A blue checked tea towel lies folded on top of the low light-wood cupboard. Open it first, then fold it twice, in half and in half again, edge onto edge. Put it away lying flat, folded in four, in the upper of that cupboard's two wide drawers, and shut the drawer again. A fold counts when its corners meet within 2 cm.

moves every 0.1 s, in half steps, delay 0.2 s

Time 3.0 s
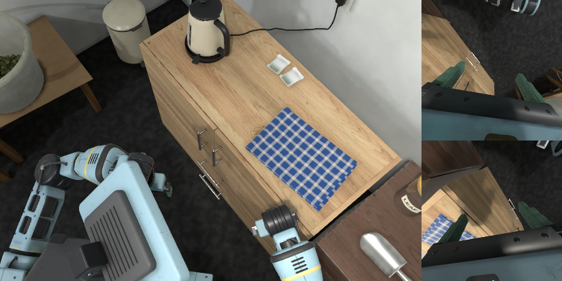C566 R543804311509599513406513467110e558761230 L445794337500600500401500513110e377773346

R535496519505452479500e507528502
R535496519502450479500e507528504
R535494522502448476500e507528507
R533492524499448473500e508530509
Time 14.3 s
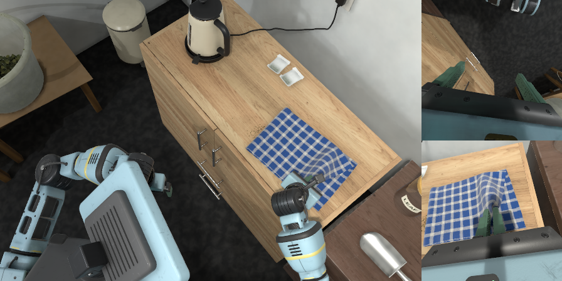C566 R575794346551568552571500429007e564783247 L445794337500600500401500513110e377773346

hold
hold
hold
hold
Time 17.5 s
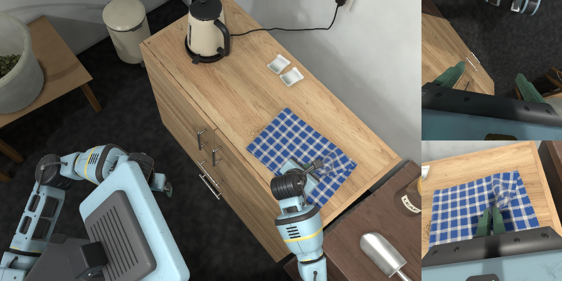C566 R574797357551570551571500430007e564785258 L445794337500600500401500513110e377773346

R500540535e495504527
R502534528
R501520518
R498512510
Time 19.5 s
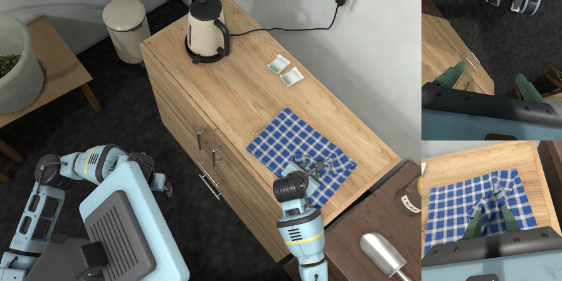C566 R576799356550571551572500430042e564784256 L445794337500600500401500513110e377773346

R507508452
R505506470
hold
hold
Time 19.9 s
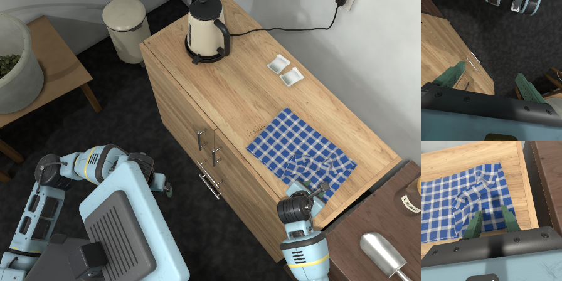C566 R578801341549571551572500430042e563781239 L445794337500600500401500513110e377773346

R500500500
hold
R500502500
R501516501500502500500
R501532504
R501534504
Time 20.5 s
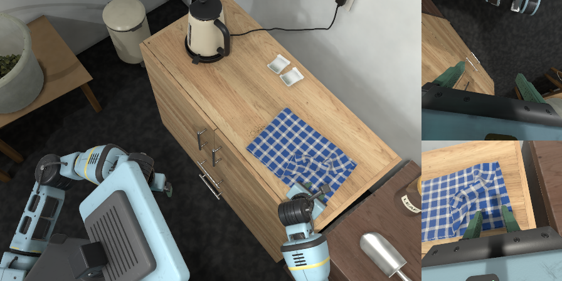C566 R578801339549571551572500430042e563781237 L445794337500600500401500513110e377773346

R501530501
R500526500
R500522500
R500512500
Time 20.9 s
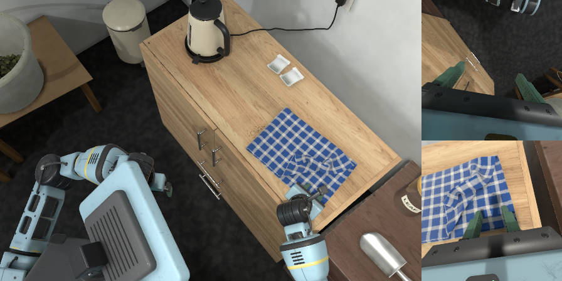C566 R579808340550571550571500429042e563781237 L445794337500600500401500513110e377773346

R500504500
hold
hold
hold
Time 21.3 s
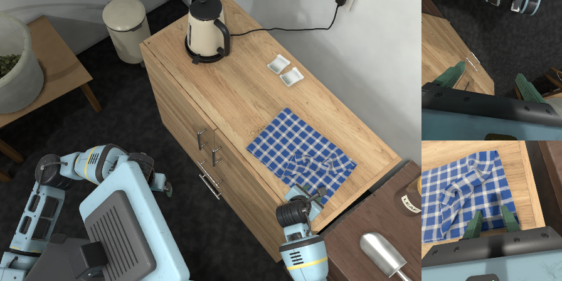C566 R579811340550571550571500430042e563781236 L445794337500600500401500513110e377773346

R500502500
R500504500
R500506500
R500506500500502500495
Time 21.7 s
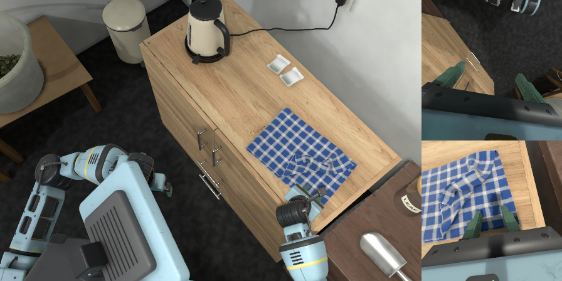C566 R579811340550571550571500430042e563781236 L445794337500600500401500513110e377773346

R501506501
R501506501
R500506500
R500508500500500500493
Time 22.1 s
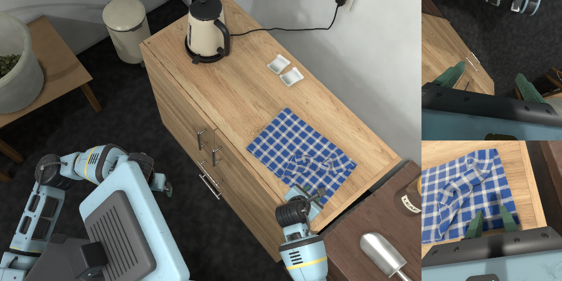C566 R579812340550571550570500429037e563781237 L445794337500600500401500513110e377773346

hold
R500506500
hold
R500506500499500501496
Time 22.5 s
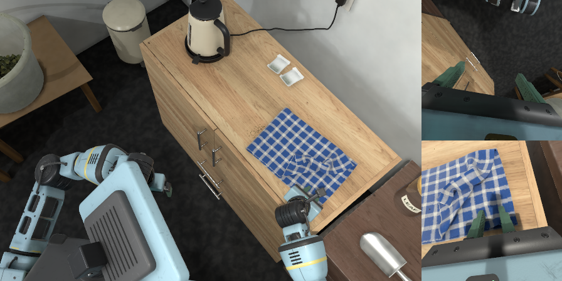C566 R579812340550570550570500429030e563781236 L445794337500600500401500513110e377773346

hold
R500506500499500501494
hold
R500506500499500501495
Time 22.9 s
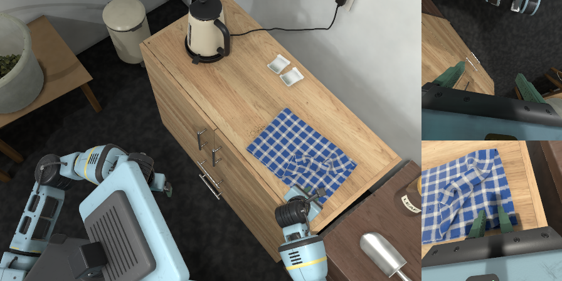C566 R579812340550570550570500429026e563781236 L445794337500600500401500513110e377773346

hold
R500506500499500501494
hold
R500506500500500500494
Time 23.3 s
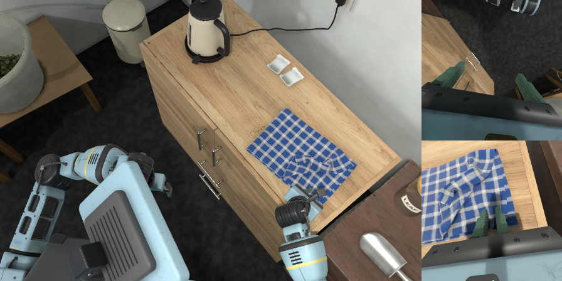C566 R579812340550571550570500429017e563781236 L445794337500600500401500513110e377773346

R500506500500500500494
hold
hold
R501506501499500501500
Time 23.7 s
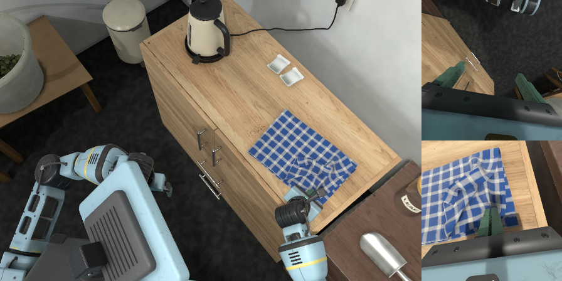C566 R579812340550570550571500429002e563781236 L445794337500600500401500513110e377773346

hold
hold
hold
hold
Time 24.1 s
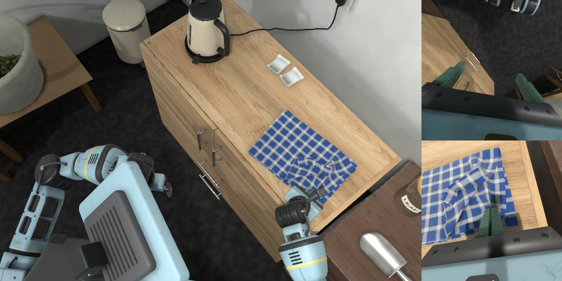C566 R579812340550570550571500429002e563781236 L445794337500600500401500513110e377773346

hold
hold
hold
hold
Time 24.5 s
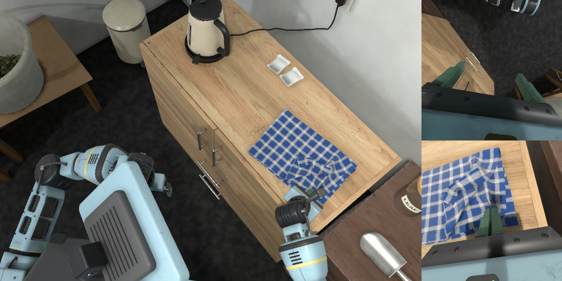C566 R579812340550570550571500429002e563781236 L445794337500600500401500513110e377773346

hold
hold
hold
hold
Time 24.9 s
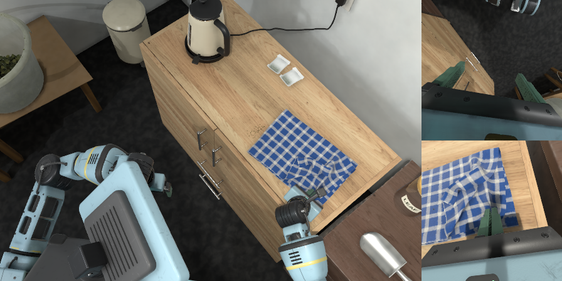C566 R579812340550570550571500429002e563781236 L445794337500600500401500513110e377773346

hold
hold
hold
hold
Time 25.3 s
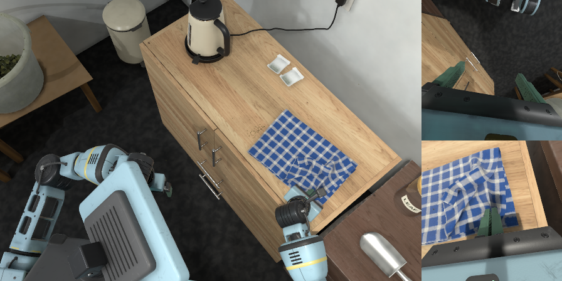C566 R579812340550570550571500429002e563781236 L445794337500600500401500513110e377773346

hold
hold
hold
hold
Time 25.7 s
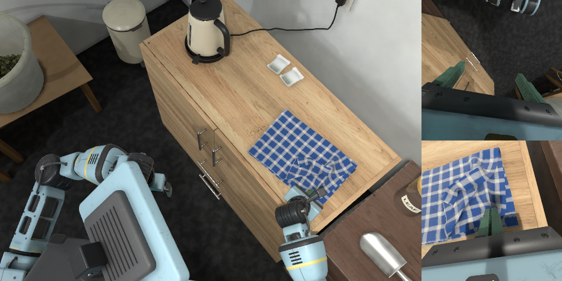C566 R579812340550570550571500429002e563781236 L445794337500600500401500513110e377773346

hold
hold
hold
hold
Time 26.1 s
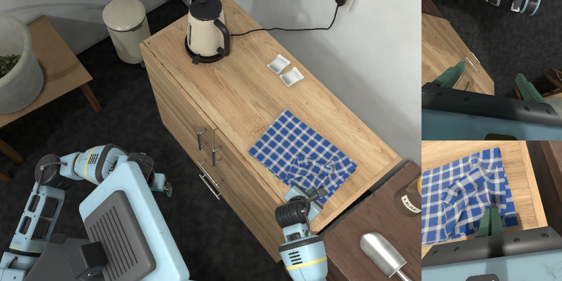C566 R579812340550570550571500429002e563781236 L445794337500600500401500513110e377773346

hold
hold
hold
hold
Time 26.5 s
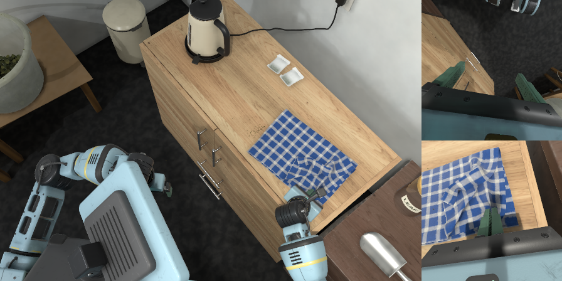C566 R579812340550570550571500429002e563781236 L445794337500600500401500513110e377773346

hold
hold
hold
hold
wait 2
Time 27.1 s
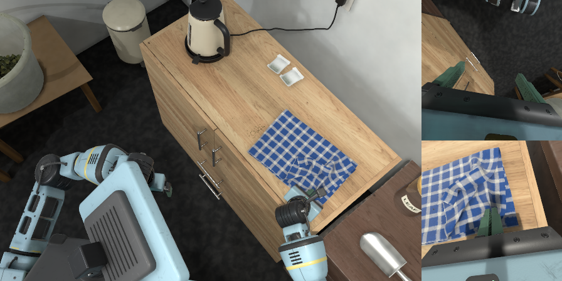C566 R579812340550570550571500429002e563781236 L445794337500600500401500513110e377773346

hold
hold
hold
hold
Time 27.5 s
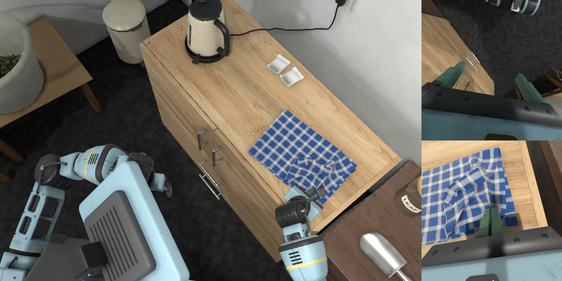C566 R579812340550570550571500429002e563781236 L445794337500600500401500513110e377773346

hold
hold
hold
hold
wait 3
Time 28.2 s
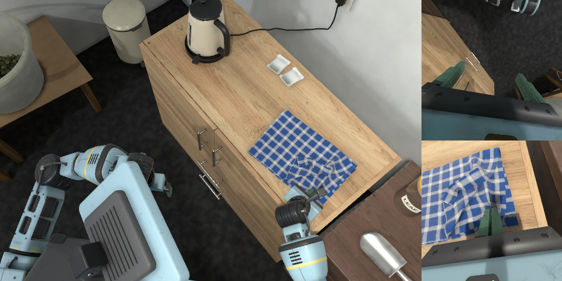C566 R579812340550570550571500429002e563781236 L445794337500600500401500513110e377773346

hold
R500506500
hold
hold
hold
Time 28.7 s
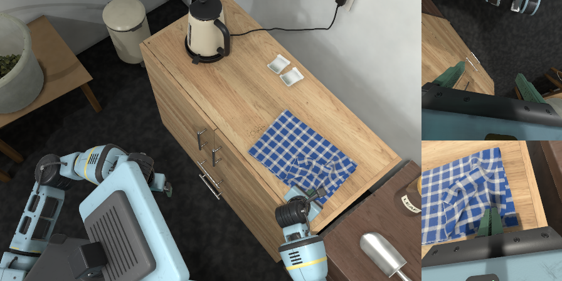C566 R579812340550570550571500429002e563781236 L445794337500600500401500513110e377773346

hold
hold
R497484503
R493466507499498501500
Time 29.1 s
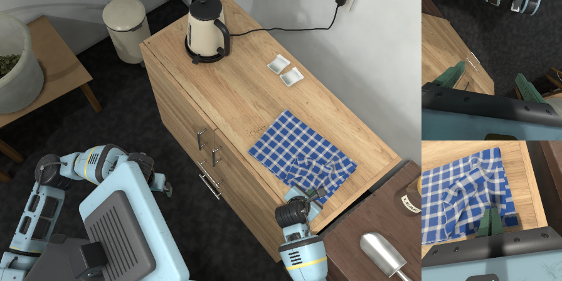C566 R579812340550570550571500429002e563781236 L445794337500600500401500513110e377773346

R487454515
R479450522
R471442533501500499500
R465438541503500497500
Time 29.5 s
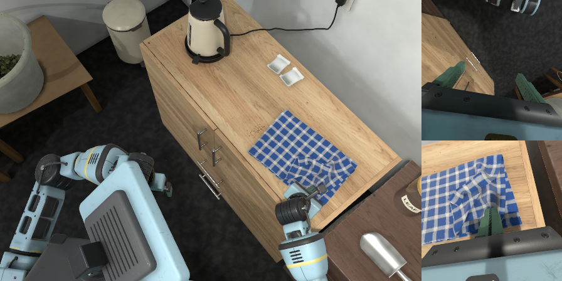C566 R577806342549571550571500430002e563781239 L445794337500600500401500513110e377773346

R463442543504500496500
R465450539504500496500
R475464529
R485480517
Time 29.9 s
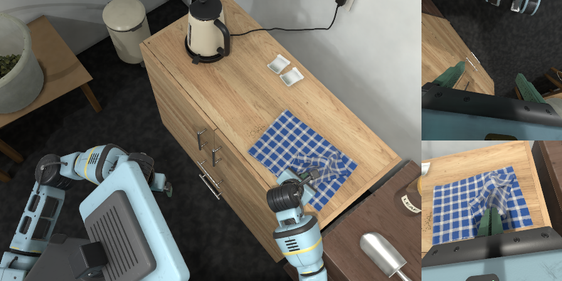C566 R570794350550569552571500430002e564784252 L445794337500600500401500513110e377773346

R494490508
R499496501501500499500
R500500500
hold
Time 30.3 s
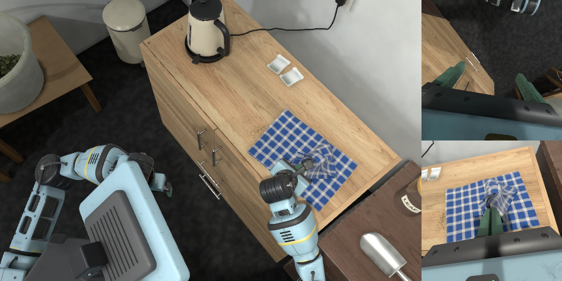C566 R566788354551568553571500430002e563784260 L445794337500600500401500513110e377773346

hold
hold
hold
hold
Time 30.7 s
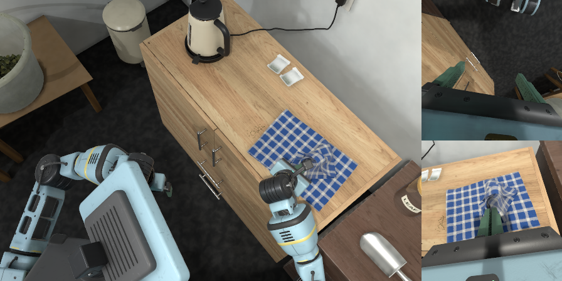C566 R566788354552567553571500430002e564784260 L445794337500600500401500513110e377773346

hold
hold
hold
hold
